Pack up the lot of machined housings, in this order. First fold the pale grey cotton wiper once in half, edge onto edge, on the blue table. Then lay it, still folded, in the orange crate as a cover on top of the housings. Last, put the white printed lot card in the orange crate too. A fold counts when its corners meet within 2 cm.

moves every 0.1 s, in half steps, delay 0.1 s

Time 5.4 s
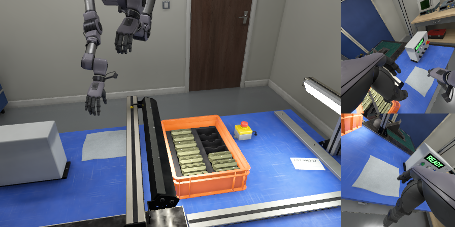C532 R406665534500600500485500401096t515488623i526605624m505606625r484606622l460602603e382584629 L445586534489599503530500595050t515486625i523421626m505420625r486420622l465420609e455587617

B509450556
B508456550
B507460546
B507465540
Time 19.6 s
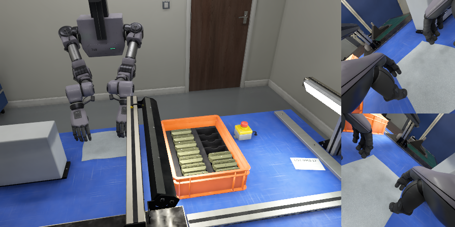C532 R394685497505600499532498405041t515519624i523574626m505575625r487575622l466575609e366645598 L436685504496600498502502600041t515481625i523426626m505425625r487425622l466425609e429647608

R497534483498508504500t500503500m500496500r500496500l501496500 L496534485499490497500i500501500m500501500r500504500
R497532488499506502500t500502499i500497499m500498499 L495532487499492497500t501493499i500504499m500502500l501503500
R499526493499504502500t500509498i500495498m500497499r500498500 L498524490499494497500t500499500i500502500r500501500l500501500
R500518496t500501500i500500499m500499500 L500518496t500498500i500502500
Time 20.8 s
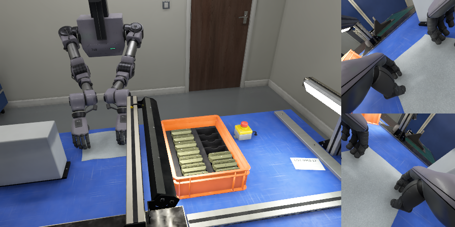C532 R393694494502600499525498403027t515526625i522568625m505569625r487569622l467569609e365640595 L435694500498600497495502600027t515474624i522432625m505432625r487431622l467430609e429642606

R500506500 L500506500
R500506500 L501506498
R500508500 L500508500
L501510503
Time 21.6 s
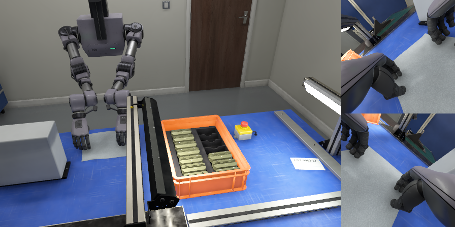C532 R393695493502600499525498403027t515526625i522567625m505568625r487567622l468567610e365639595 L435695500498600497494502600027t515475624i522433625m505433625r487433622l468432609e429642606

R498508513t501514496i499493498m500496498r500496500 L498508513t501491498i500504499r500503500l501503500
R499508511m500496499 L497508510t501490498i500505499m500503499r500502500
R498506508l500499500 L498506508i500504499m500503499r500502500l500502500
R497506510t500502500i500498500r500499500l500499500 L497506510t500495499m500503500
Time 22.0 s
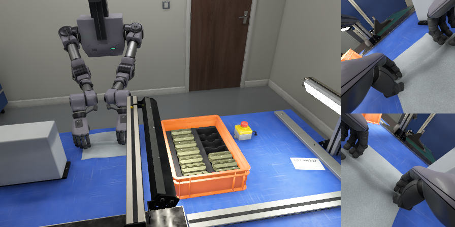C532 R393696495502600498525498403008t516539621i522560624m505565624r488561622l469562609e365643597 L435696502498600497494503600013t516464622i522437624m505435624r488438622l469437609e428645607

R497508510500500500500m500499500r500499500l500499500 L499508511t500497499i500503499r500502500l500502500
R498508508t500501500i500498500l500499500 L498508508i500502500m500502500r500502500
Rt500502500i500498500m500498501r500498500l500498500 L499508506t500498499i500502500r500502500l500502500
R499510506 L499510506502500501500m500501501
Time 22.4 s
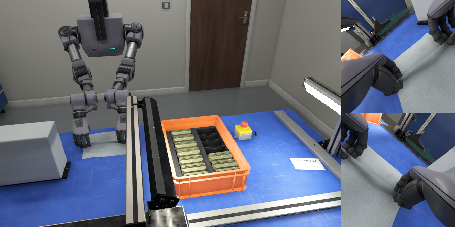C532 R393696496503600498525497403004t516541621i521558624m505563624r488560622l469561609e365645599 L435696502498600497494503600004t516459621i522441623m505439623r488440622l469439609e428647609

Rt500502500i500498500r500498500l500498500 Li500502500r500501500
Rt500502499m500499500r500498500l500498500 L499510506t500499500r500501500l500501500
Rt500503499i500498499m500499500r500498500 Lm500501500r500501500
R497512505i500497499l500498500 L499512506t500498500i500501500r500501500l500501500
Lr500501500l500501500
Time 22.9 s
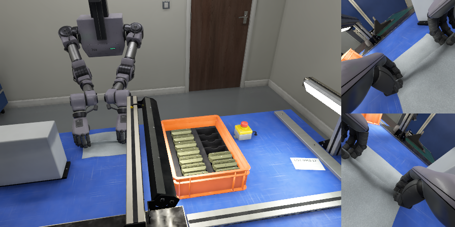C532 R393696496502600497525497403001t516543621i521557624m505560624r488557622l470559609e365646599 L435696502498600497494503600001t516458621i521443623m505441623r488442622l469441609e428647609

Ri500498500 Li500501500r500501500l500501500
Lt500498500i500501500m500501501r500501500l500501500
Li500502500l500501500
Rr500499500 Lr500501500l500501500
Lt500497499m500501500r500501500l500501500
R498508508t500503499 L498510508t500496499i500503499r500502500l500501500
R498506508 L498506508l500501500
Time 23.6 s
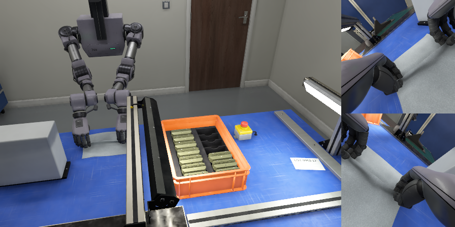C532 R393696496503600497525497403000t516543621i521556624m505559624r488556622l470557609e365645599 L435696502498600497494503600000t516458621i521444624m505442624r488444622l470443609e428647609

R498502508i500497499m500499500 L500502509l500501500
R497494505 L498494508m500501500
R496480507 L498480508l500501500
R499466506 L499468506m500502500
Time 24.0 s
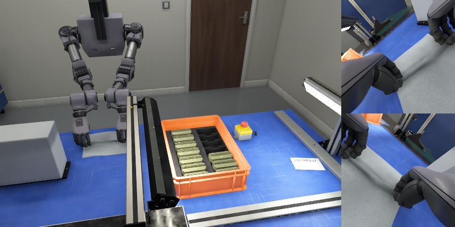C532 R393695497502600498525498403000t516543621i521556624m505559624r488556622l470557609e365646599 L435695504498600498494502600000t516457622i521444624m505443624r489446622l470444609e427648609

R499464506 L499466506
R499470506 L499470506t501496499r500501500
R499484506t501503499 L498482504
L499494502l500501500
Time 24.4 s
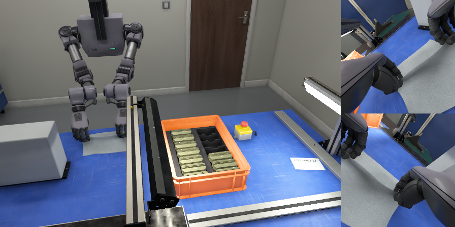C532 R393688498502600498525497403000t516543621i521556624m505558624r488556622l470557609e366647600 L434688505498600497494502600000t516457622i521443624m505444624r489446622l470445609e426649610

R500500500l500499500 Li500504499
Lt501496498
hold
Li500505499m500502500
hold
R500498504503498499500 L500498504502500501500t501495499
R497492516509492500500 L498490517507506504500t501494498r500501500l500501500
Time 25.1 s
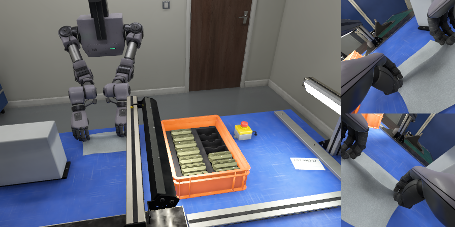C532 R393688499502600498525498403000t516543621i521556624m505558624r488556622l470556609e366647601 L434688505498600498494502600000t516458622i521444624m505444624r489447622l470446609e426649610

R495484529514488498500 L496484531513512504500
R492476539519486498500 L496478540517512506500i500505498m500502499r500501500
R491470547523486498500 L493472546522510506500
R490462553526488502500 L491462554525508503500
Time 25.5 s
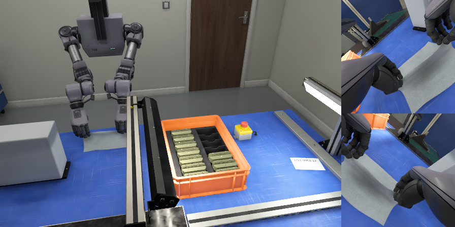C532 R392685504503600507532506406000t516543621i521556624m505558624r488556622l470556609e366648601 L434685511495600506501494600000t516458622i521444625m505445625r489448622l471447609e426650611

R490452557530492503500 L489450559529504501500
R490444557529496505500 L489446559528500498500
R491442554526498506500 L491444554526500497500
R493446546520498505500 L493448546521500497500
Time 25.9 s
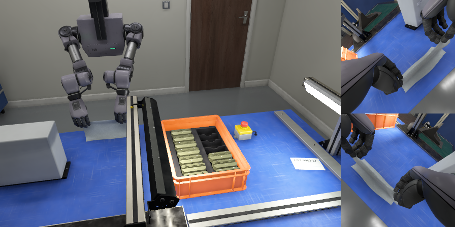C532 R390675517501597526538524410000t516543621i521556624m505558624r488556622l470556609e366647600 L431675524495597523504477597000t516458622i521444624m505445624r489448622l471447609e424649610

R495458538517498506500 L493458537518500500500
R495480529515500505500 L495478529516500499500
R497504516511500505500 L498502517513500500500
R500528496 L501526498
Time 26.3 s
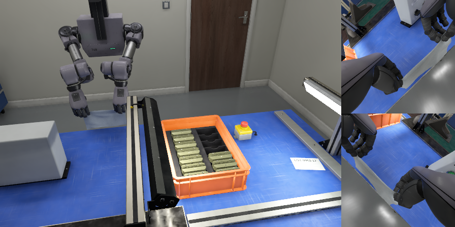C532 R388667525497593538537536414000t516543621i521556624m505558624r488556622l470556609e368645600 L430667532496593536504465593000t516458622i521444624m505445624r489448622l471447609e422646609

R503542475497500501500 L505542476498498499500
R507542454487502498500 L509542455487498498500
R508538442482502496500 L508538442482500500500
R510536438480504495500 L511536436478500500500
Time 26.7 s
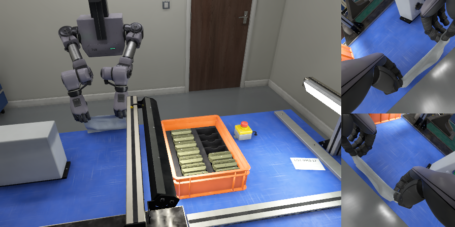C532 R389673522496592538537537415000t516543621i521556624m505558624r488556622l470556609e367644599 L431673530496593537503463593000t516458622i521444624m505445624r489448622l471447609e424646608

R510536438478504496500 L511538436476498499500
R508542442476504495500 L510542443476498499500
R508542448476502495500 L509542449476500499500
R508540453476504495500 L508542453476500499500
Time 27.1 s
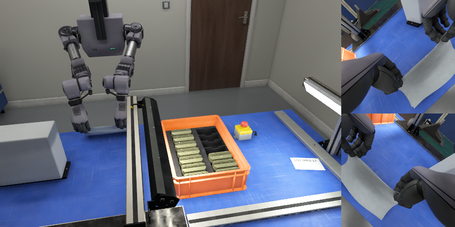C532 R391683508500597523536521409000t516543621i521556624m505558624r488556622l470556609e365642596 L433683515496598521503479598000t516458622i521444624m505445624r489448622l471447609e427644607

R508540453476504495500 L509540455478498500500
R506534461479502497500 L508532461480498499500t501494498
R505526467483502498500 L505526467482500500500
R503522470486502497500 L505524471485500499500
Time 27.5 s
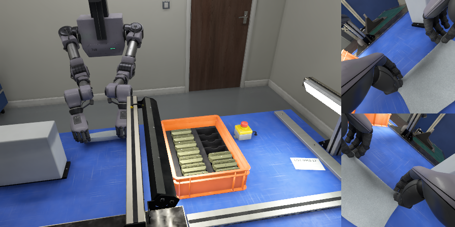C532 R393691498503600508535507406000t516543621i521556624m505558624r488556622l470556609e364640595 L435691505496600507502493600000t516458622i521444624m505445624r489448622l471447609e429643606

R503518475487502498500 L505518476487498500500
R502510487492502498500 L503508486
hold
hold
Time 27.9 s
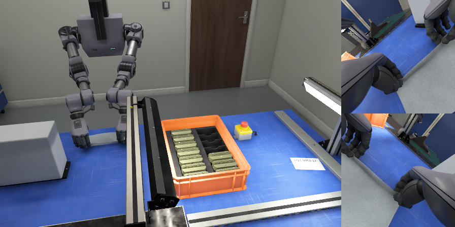C532 R393694493504600500533499406000t516543621i521556624m505558624r488556622l470556609e363637593 L435694500496600498501502600000t516458622i521444624m505445624r489448622l471447609e431641605

hold
Li500504499m500501500
Rt500498501i500501500m500502501r500502500l499503500 Lt500499500i500501500m500498500r500496500l499496500
Rt499491502i500505501m500504501r499506500l499506500 Lt500508502i500495501m500494501r499492500l499494500
Rt499487503i501507501m500505501r499508500l498508500 Lt500512502i501492501m500492501l498491500
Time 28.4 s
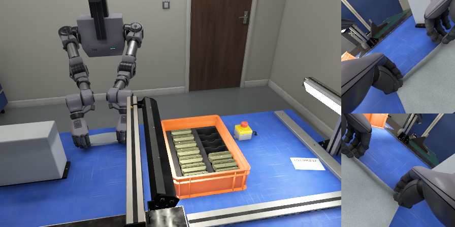C532 R393694493504600500533498406000t516543621i521557624m505559624r488556622l470557609e363638594 L436694500496600498501502600000t515458622i521444625m505444625r489447622l470446609e431641605

Lt500512502r499492500l498492500
Rm500502501 Lt499506501m500497500
hold
hold
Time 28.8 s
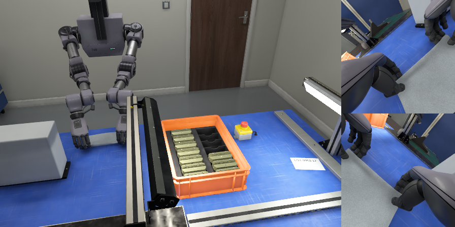C532 R393694493504600500533498406018t515530624i522564625m505564625r488564622l468565609e363638594 L436694500496600498501502600018t515470624i522436626m505437626r488437622l468436609e431641605

Rt500498500i500502500m500502500r500502500l500502500 Lt500501500m500499500r500499500l500499500
Rt500494500i501506500m500505500r499506500l499506500 Lt500505500i500496500m500496500r500495500l499496500
Rt500491500i501509500m500509500r499509500l498508500 Lt500508500i501492500m500492500r499492500l498492500
Rm500507500 Lt500508500i501492500m500492500r499492500l498492500
hold
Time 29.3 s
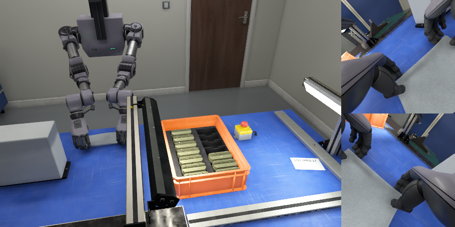C532 R393694493504600500533498406030t515525624i522569625m505569626r487570622l467570610e363638594 L436695500496600498501502600027t515474625i522432626m505432625r487432622l467431609e431641605

hold
Rl500501500
hold
R500496500 L500498500
R500488500 L499488502
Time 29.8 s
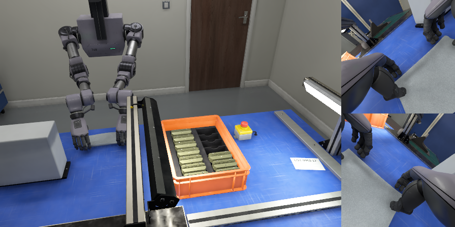C532 R393694493504600500533498406037t515521624i523573625m505573626r487573622l466574609e363638594 L436694500496600498501502600037t515479625i523427626m505427625r487427622l466426609e431641605

R497478505 L499476506500502500500
R495470515501498498500 L501470516
R489468526 L503468526501504503500
R485470535504496497500 L503470539503504504500
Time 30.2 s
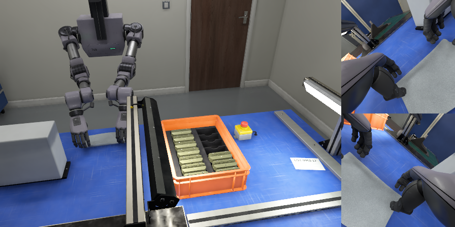C532 R393691494504600500533498406037t515521624i523573625m505573626r487573622l466574609e364642596 L436691501496600498502502600037t515479625i523427626m505427625r487427622l466426609e430644607

R484472541504496497500 L505472545503504504500
R485480535504496497500 L501480538503504504500
R489486526504496497500 L500488527503504504500
L501494512
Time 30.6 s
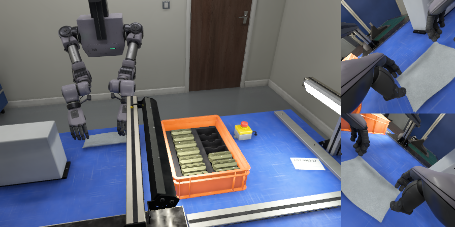C532 R390684502507600501536499407037t515521624i523573625m505573626r487573622l466574609e363651601 L436685510493600499505501600037t515479625i523427626m505427625r487427622l466426609e429652612

R499498502
hold
hold
R505508489499502502500t500501500i500499500m500499500r500499500l500499500 L496508489501498498500t500499500i500501500m500501500r500501500l500501500
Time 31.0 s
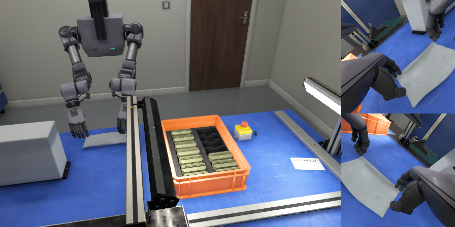C532 R389684504507600503537500407037t515521624i523573625m505573626r487573622l466574609e363652602 L436684511493600500506501600037t515479625i523427626m505427625r487427622l466426609e429653613

R513518478498504504500t501505499m500498499r500498500l500498500 L494516477499496497500t500498500i500502500m500502500r500502500l500502500
R520524468496504503500t500501500m500498500l500499500 L491522464497496496500
R522526464496506503500m500499500r500498500l500498500 L490528462497494496500t500498500i500502500
R519530465496506503500t500503500i500499500m500499500 L491530464498494495500m500501500r500501500l500501500
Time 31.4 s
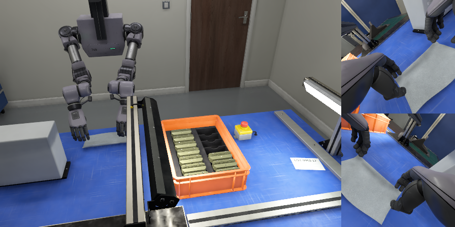C532 R391686501506600502535500406034t515523624i523572625m505572625r487572622l467573609e364648599 L435686508494600500504501600034t515478625i523429626m505428625r487428622l467427609e429650610

R517532470496504503500t500500501i500500501m500499500 L492532467498494495500r500501500l500501500
R511528478496504503500t500501500 L495528478
R505522489t500505499i500497500m500498500 L498522490
R504514497t500500499i500498500m500499500
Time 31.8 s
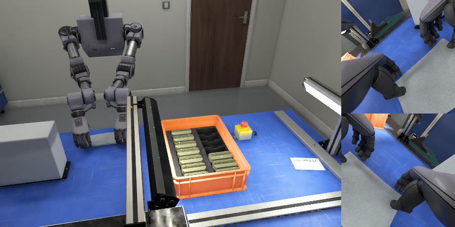C532 R395693493503600500532499405033t515524625i523572626m505571625r487571622l467571609e365638594 L433693500497600499500501600032t515477625i523430626m505430625r487429622l467428609e429642605

Rt500499500 L500504500
Rm500501500
hold
L500502500
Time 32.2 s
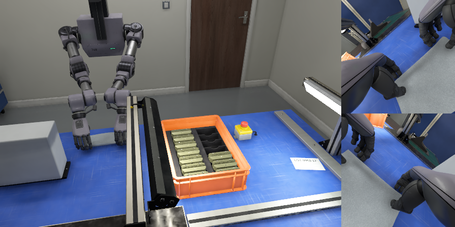C532 R395695493503600499531498405031t515524624i523570626m505570625r487571622l467571609e365636593 L433695500497600498500502600032t515477625i523430626m505430625r487429622l467429609e429641605

R500504500
R500504500 L500504500
R500504500 L500506500
R499506502t500501500i500497499m500498500r500498500l500498500 L499506502t500498500i500503500m500502500r500501500l500502500
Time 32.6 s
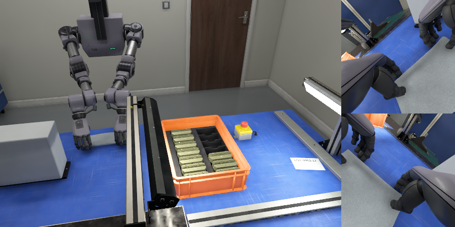C532 R395695493503600499531498405031t515524624i523570626m505570625r487571622l467571609e365636593 L433695500497600498500502600032t515477625i523430626m505430625r487429622l467429609e429641605

R498506504m500499500r500495500l501495500 L499508506i500502500m500501500r500505500l501505500
R498506508t501506499i500496499r501494500l501494500 L498508508t501493499i500504499m500502500r501507500l501507500
R497506510t500502500i500498500m500498500r500498500l500498500 L497506510t500497500i500504500m500503500r500502500l500501500
R499506511t500503500i500497500m500495500r500497500l501497500 L497506510t500495500i499505500m500505500r500502500l500502500
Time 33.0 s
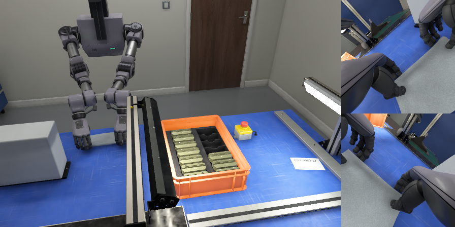C532 R395695493503600499531498405028t515525624i522567625m505569625r488566622l468567609e365637594 L433695500497600498500502600028t515475624i522433625m505431625r488434622l468433609e429642606

R499504511t500502501i500497501r500496500l501496500 L497506510i500505500m500505500r500504500l501504500
R499506511t500503501i500495501m500495500r500495500l501494500 L497506510t501496500i499506500m500505500
R499506511t500503501m500495500r500495500l501495500 L497508512t501496500i500505500m500505500r500505500l501504500
R497506510t500503500i499494499m500495500r500495500l501495500 L497506510t501497500i499505500m500505500r500505500l501504500
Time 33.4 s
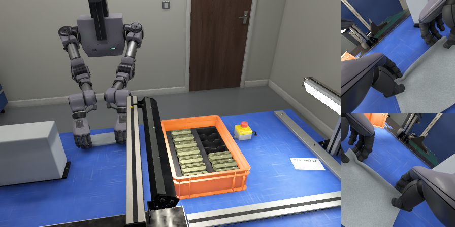C532 R395695495503600499531498405018t515531624i522564626m505564625r488562622l469562610e365641596 L433695502497600498500502600016t514469624i522439626m505437625r488438622l469437609e428645607

R498508508t500503500i499493499m500495500r500495500l501494500 L498506508t500497501i499506500m500505500r500505500l501504500
Rt500503500m500495500r500494500l501494500 Lt500497501i499506500m500505500r500505500l501505500
R500506504t500503500i500495500m500495500r501494500l501494500 L498508504t500497501i499507500m500505500r500505500l501505500
Rt500504500i500496500m500495500r501494500l501494500 L498508504t500494500i499507499m500506500r500505500l501505500
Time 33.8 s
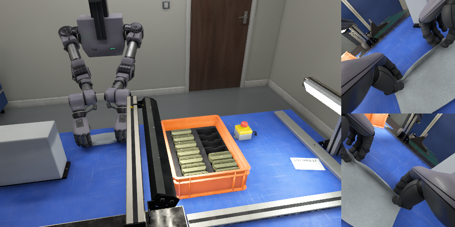C532 R395695495503600499531498405007t515535624i521556625m505558625r488556622l470555610e365643597 L433695503497600498500502600005t515464625i521445626m505443626r488444622l470442609e428646608

Rt500504500i500495500m500495500r501494500l501495500 Lt501493499i499506498m500506499r500505500l501505500
Rt500504500i500495500m500495500r500495500 Lm500506499r500505500l501505500
Rt501505500i500495499m500494500 L500508504i500503499m500502499r500505500l501505500
Rt501506500i500495499m500494500 L499506506t501488497i500505499m500502499
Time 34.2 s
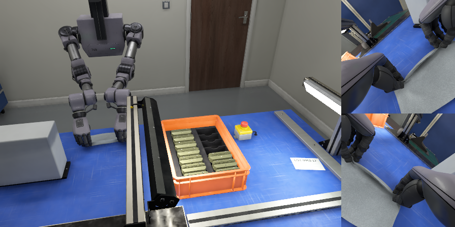C532 R395695495503600499531498405000t514537625i521552626m505552626r489548622l472549610e365643597 L433695503497600498500502600000t514464626i521450625m505449626r489450622l471448609e428646608

Rt501505499m500498499 Lt502483495i499507497m500503498
Rt501511497i499493498m500496498 Lt502481494i499510496m500504498
Rt502516494i499490496m500495497
Rt502517494i499489496m500494497 L499508502
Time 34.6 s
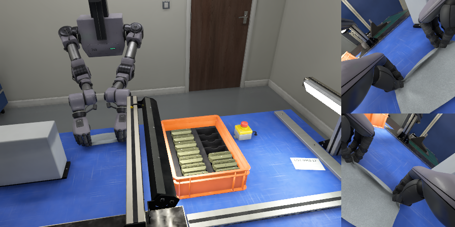C532 R395695495503600499531498405000t515538625i521551626m505550626r489547622l472549610e365643597 L433695503497600498500502600000t514462625i521448626m505449625r489453622l472452609e428647608

hold
L500506504
hold
hold
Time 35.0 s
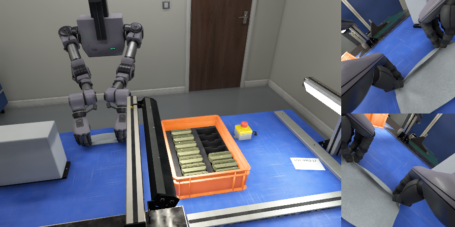C532 R395695495503600499531498405000t514538625i521550625m505549626r489547622l472549610e365643597 L433695503497600498500502600000t514461625i521449626m505449625r489453622l472452609e428646608

R498504504 L500504504
R497502505 L500502504
R497498505 L497498505
R498492508 L496492507501500503500
R494484517503500499500 L492484516502502505500
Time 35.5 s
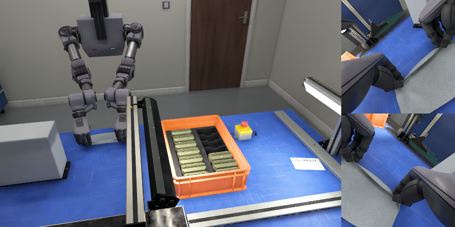C532 R394695496503600499531498405000t514538625i521550625m505549626r489547622l472549610e365644597 L433695503497600498500502600000t514461625i521448626m505449625r489453622l472452609e427647608

R489476526506500496500 L489476526504502506500
R486474533506500496500 L487472531505504507500
R484472532506498496500 L485472531505504509500
R482464536508498497500 L485464535505504512500
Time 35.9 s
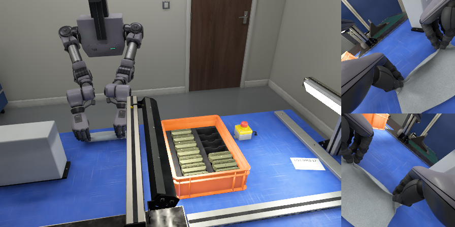C532 R392690501505600502531500405000t514538625i521549625m505549626r489547622l472549610e365650601 L431690508493600500502500600000t514461625i521448626m505449625r489453622l472452609e426651611

R481456540508500497500 L482456542509506513500
R477446547510500498500 L478446549510508516500
R474440549511500501500 L475442550510508516500
R474434545510500503500 L475436546510506516500
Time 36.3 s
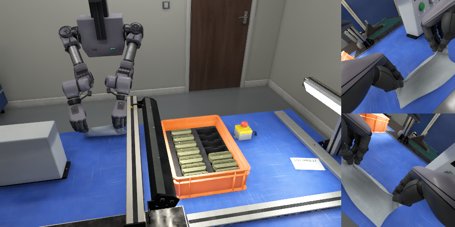C532 R388681510508599507532504405000t514538625i521549625m505549626r489547622l472549610e365655605 L426681517483598506506495600000t514461625i521449626m505449625r489453622l472452609e424655615

R477426538507500504500 L476428540508506515500
R481416526505498507500 L480418528507506512500
R483406516504498511500 L482408518506504510500
R487404505501498512500 L486406506505504507500
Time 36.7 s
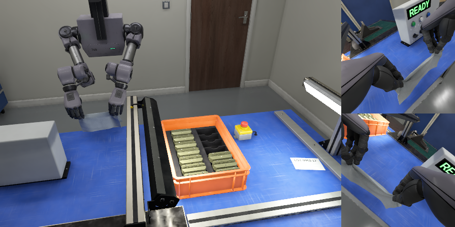C532 R383666519505599512532509406000t514538625i521549625m505549626r489547622l472549610e367654605 L421666526474596511511491599000t514461625i521449626m505449625r489453622l472452609e422654614

R487410498499498511500 L487412500505502504500
R491428500500498509500 L488428501503502504500
R493450501500500509500 L492450503
R497476501 L497476501
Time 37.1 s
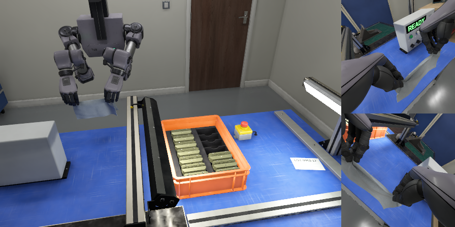C532 R380648519498599511532512406000t514538625i521549625m505549626r489547622l472549610e368644600 L418648527470594514513489599000t514461625i521449626m505449625r489453622l472452609e422645609

R500492500 L498492499502500501500
hold
L500500500
R500500500
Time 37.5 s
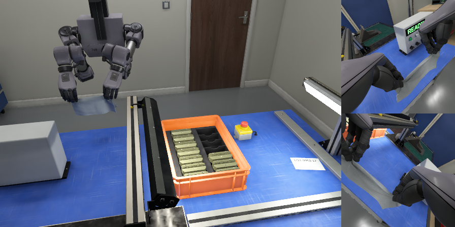C532 R380645519495599511532512406000t514538625i521549625m505549626r489547622l472549610e369642599 L417645527470594515514488598000t514461625i521449626m505449625r489453622l472452609e422643607

hold
hold
hold
hold
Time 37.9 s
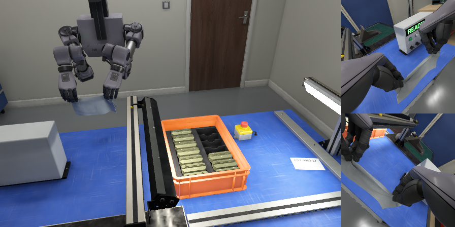C532 R380645519495599511532512406000t514538625i521549625m505549626r489547622l472549610e369642599 L418645527470594515514488598000t514461625i521449626m505449625r489453622l472452609e422643608

hold
hold
hold
B500501500
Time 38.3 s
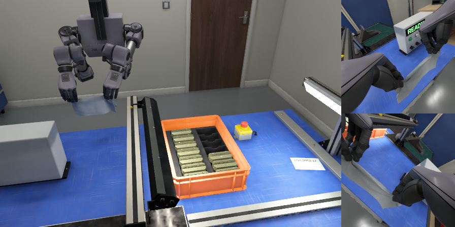C532 R380645519495599511532512406000t514538625i521549625m505549626r489547622l472549610e369642599 L418645527470594515513488598000t514461625i521449626m505449625r489453622l472452609e422643608

B500507501
B499516502
B499526503
B498536504
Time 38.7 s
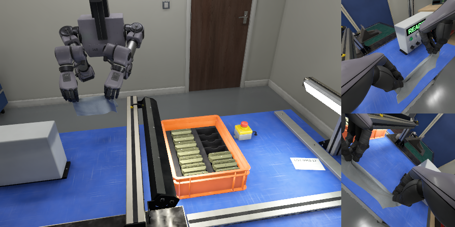C532 R381644520495599511532512406000t514538625i521549625m505549626r489547622l472549610e372642599 L419645528470594515513488598000t514461625i521449626m505449625r489453622l472452609e425643608

B498545505
B498552505
B497558506
B497564507
